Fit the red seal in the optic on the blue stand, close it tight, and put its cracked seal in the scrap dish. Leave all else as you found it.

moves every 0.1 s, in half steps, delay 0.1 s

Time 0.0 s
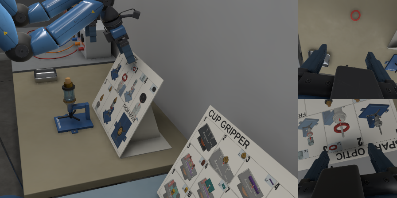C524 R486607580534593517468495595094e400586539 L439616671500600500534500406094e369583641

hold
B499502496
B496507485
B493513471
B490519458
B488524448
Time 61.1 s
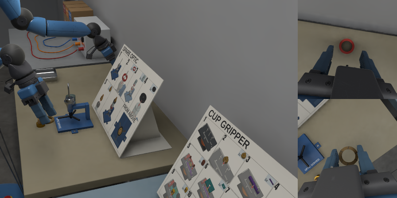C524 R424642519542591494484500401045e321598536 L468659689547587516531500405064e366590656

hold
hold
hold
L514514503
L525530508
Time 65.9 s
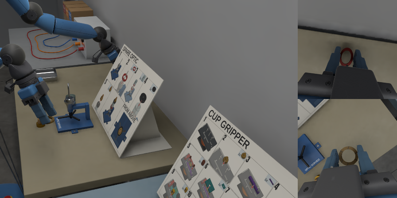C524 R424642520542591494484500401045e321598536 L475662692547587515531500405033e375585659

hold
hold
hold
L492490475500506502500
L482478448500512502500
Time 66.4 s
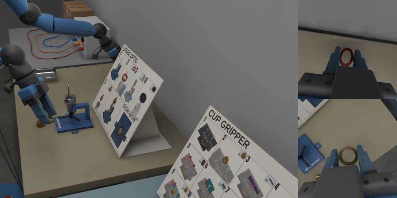C524 R424642520542591494484500401045e321598536 L475660691547587515531500405033e373586658

L476470428500514502500
L472466413500518502500
L471464409500520502500
L471464409500520502500
L473464409500520502500
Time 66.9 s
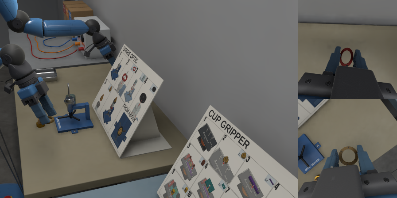C524 R424642520542591494484500401045e321598536 L467651669547588507515500401033e360593649

L473466409500520502500
L471466409500520502500
L471464407498522501500
L471462407498522500500
L471464407500520500500
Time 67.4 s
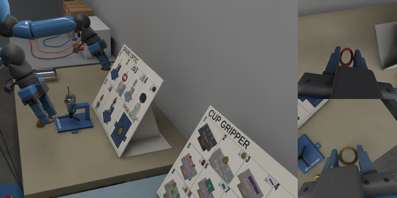C524 R424642520542591494484500401045e321598536 L459641644546589498495500400033e351596644

L471464407500520500500
L471464409498520500500
L473464409498520500500
L471464407498520500500
L471466407499522498500
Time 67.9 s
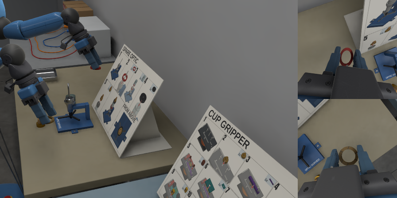C524 R424642520542591494484500401045e321598536 L450631618546588489477500403033e347597640

L471468407499522498500
L470470404498520500500
L470472404498520500500
L469476406499522498500
L468480404499524498500
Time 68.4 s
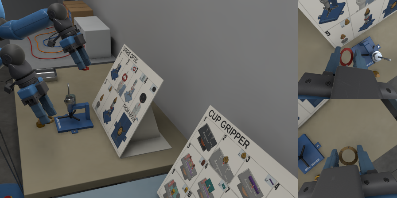C524 R424642520542591494484500401045e321598536 L441623592544587479458500409033e347597635

L468488402500524500500
L469498406500522500500
L476512428498516500500
L485524453498512500500
L491530477
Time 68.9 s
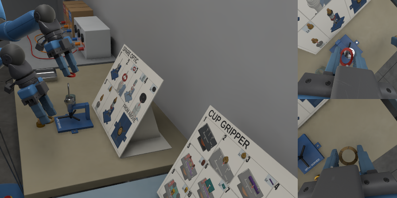C524 R424642520542591494484500401045e321598536 L433623568540587471441500419033e348596630

L497532495
L500542502
L500548502
L500548500
L500542500
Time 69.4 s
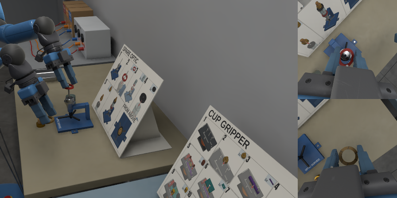C524 R424642520542591494484500401045e321598536 L433634567540587470440500420036e346596631

L498524500500500500497
hold
L500500500500500500497
hold
hold
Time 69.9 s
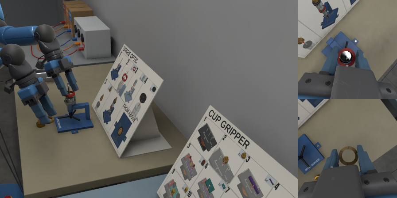C524 R424642520542591494484500401045e321598536 L433639566540587470440500420043e346596632

L500498500500500500497
hold
L500500500500500500508
hold
L498500501
L498506501
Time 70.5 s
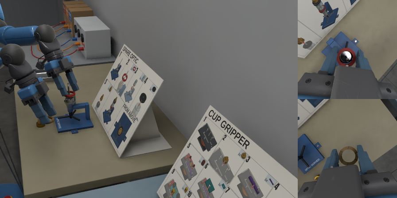C524 R424642520542591494484500401045e321598536 L433639567540587470440500420045e346596632

L500516500
L500520500
L500518500500500500508
L500518500
L498518500
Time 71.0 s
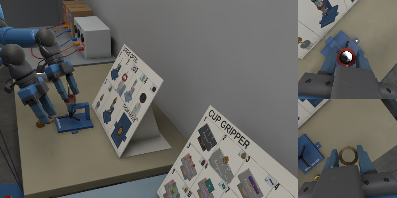C524 R424642520542591494484500401045e321598536 L433644566540587470440500420045e346596632

L498510500
L500504502
hold
hold
hold
hold
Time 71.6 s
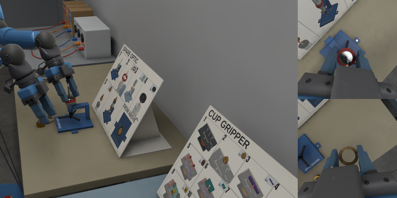C524 R424642520542591494484500401045e321598536 L433645566540587470440500420045e346597632

L500502500500500502519
hold
hold
hold
hold
L500498500
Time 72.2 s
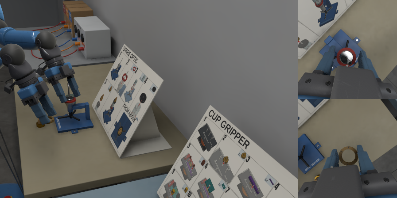C524 R424642520542591494484500401045e321598536 L433645567539587470440499420064e346596632

hold
hold
hold
L485480511
L472462522
L466460537500498500500
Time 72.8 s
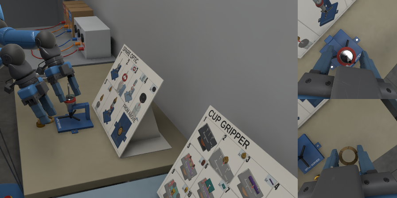C524 R424642520542591494484500401045e321598536 L431642568539587470440499420064e343597634

L464472553501494502500
L468502571503488505500
L478528581503484505500
L483542586503482505500
L483544586503482505500
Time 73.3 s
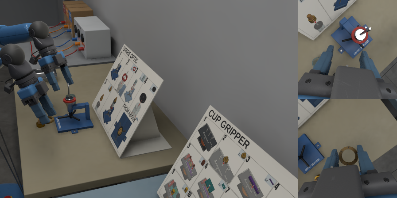C524 R424642520542591494484500401045e321598536 L423642586539589475448499414064e331599643

L481544586503482505500
L482542582505482505500
L485534569503486503500
L490526551501490502500
L493514527502494500500
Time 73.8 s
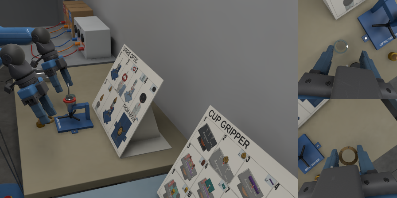C524 R424642520542591494484500401045e321598536 L419653608538591483462499408064e321598647

hold
hold
hold
hold
hold
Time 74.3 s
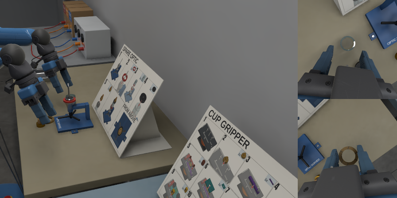C524 R424642520542591494484500401045e321598536 L418654610539591485463500407064e321598647

L518512494
L534526488
L530534489
L518536492500498500500
L509534496
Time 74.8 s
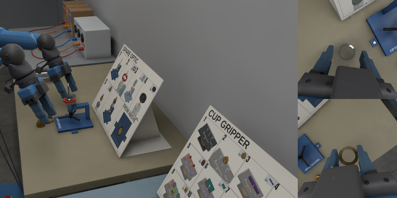C524 R424642520542591494484500401045e321598536 L424661607538591485464500407064e327599645

L504528499500500500500
L500518500
hold
hold
L500498500500500500466
hold
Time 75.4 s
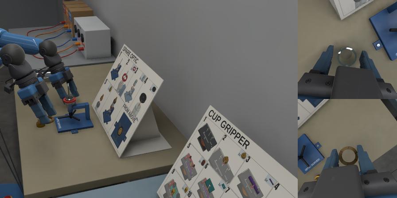C524 R424642520542591494484500401045e321598536 L425665607538591485464500407064e328599644

hold
hold
hold
hold
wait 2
L500478500
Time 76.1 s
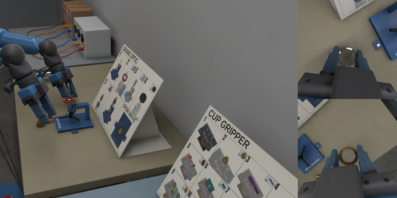C524 R424642520542591494484500401045e321598536 L425665607538591485464500407040e328599644

L500458500
L500456500
L500462500
L500476502
hold
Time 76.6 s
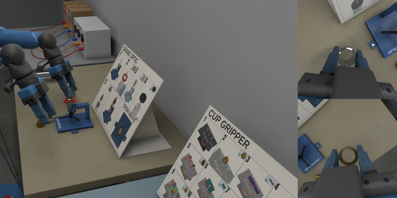C524 R424642520542591494484500401045e321598536 L425655607539591485464500407040e328599645

hold
hold
L502476482500504500500
L507452465500508500500
L509434453500510500500
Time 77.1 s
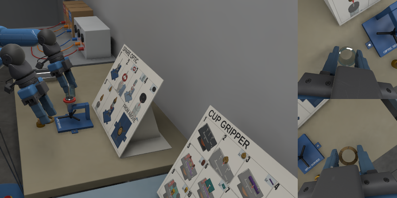C524 R424642520542591494484500401045e321598536 L425650604538591484461500408040e329599644

L511422445500512500500
L510418441500512502500
L511420437500512502500
L512422433500514500500
L513426431500514500500
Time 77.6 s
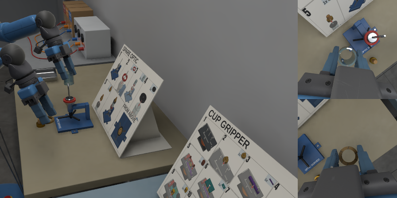C524 R424642520542591494484500401045e321598536 L428628587536591480451500413040e341598637

L514440423500516500500
L516460417500516500500
L513494431500512500500
L507528452500508500500
L503546478498504500500
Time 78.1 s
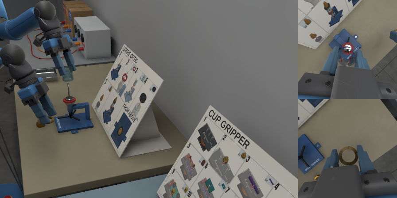C524 R424642520542591494484500401045e321598536 L432622568533591476440501420040e352594627

L501552496
L500550502
L498544501
L498526501
hold
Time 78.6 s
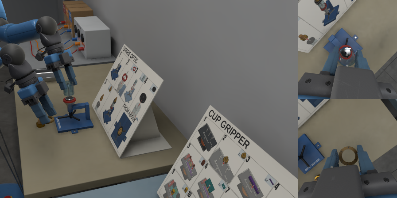C524 R424642520542591494484500401045e321598536 L432634567533591475440500420040e350595629

hold
hold
L500508500
L500516500500502500500
L500520502
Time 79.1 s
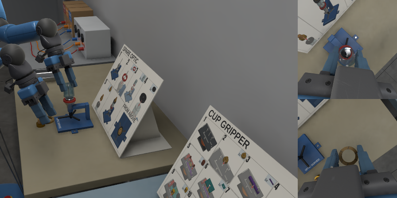C524 R424642520542591494484500401045e321598536 L432636567533591475440500420040e349595629

L500518502
L500512500
hold
hold
L500500500500500500522
hold
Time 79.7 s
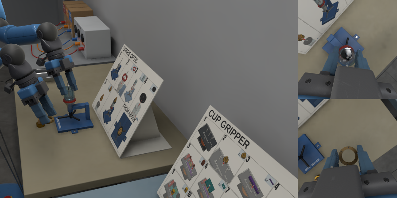C524 R424642520542591494484500401045e321598536 L432639567533591475439500420040e349595629

hold
hold
hold
hold
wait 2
L486480509
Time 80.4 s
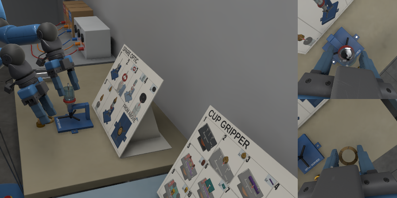C524 R424642520542591494484500401045e321598536 L432639567533591475439500420062e349595629

L472462522500500500506
L459464533500498500500
L451476540
L446508546500498500500
L446540553502496500500
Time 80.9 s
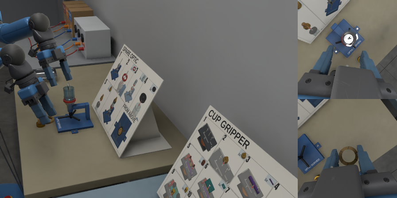C524 R424642520542591494484500401045e321598536 L420633577533591475440500420068e338598637

L446554555502496500500
L446556555500496500500
L448556555500496500500
L446556555500496500500
L446554553500496500500
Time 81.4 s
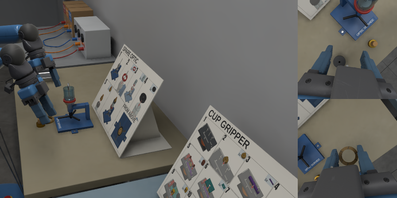C524 R424642520542591494484500401045e321598536 L406648592534591477444500417068e320598651

L448554551502496500500
L457544541502496500500
L468532531
L484518517
hold
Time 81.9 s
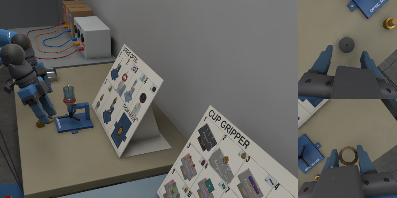C524 R424641520542591494484500401045e321598536 L396659602535591478446501416068e309595657

L500500500
hold
L502502500
L512514495
L519528488500498502500
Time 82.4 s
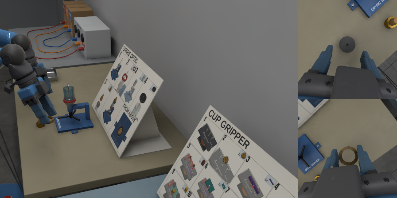C524 R424642520542591494484500401045e321598536 L397660602534591479446501416068e310596657

L524534487
L522536487
L515532489
L507526496
L502514499
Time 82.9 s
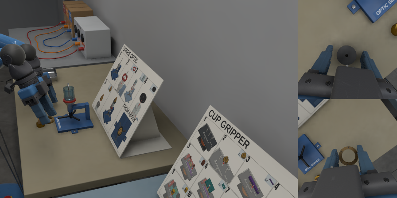C524 R424642520542591494484500401045e321598536 L402670599534592479447500415068e316597653

L500504500
hold
hold
L500500500498500500468
hold
L498500500500500500500
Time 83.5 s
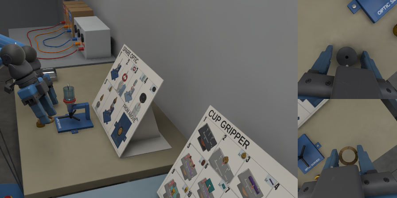C524 R424642520542591494484500401045e321598536 L402670599534591478447499415068e316597653

hold
hold
hold
hold
hold
L500478500
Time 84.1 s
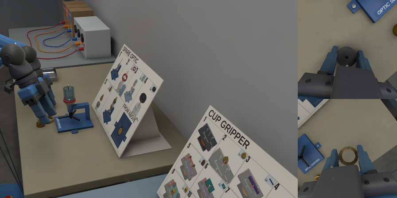C524 R424642520542591494484500401045e321598536 L402670598534591478447500416046e316597653

L500458500
L500454500
L500460500
L500476500
hold
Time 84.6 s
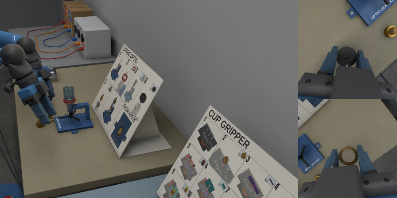C524 R424642520542591494484500401045e321598536 L401660599534591478447500416046e314597654

hold
hold
L511482490
L521462480500502500500
L530446470
L536434461500504500500
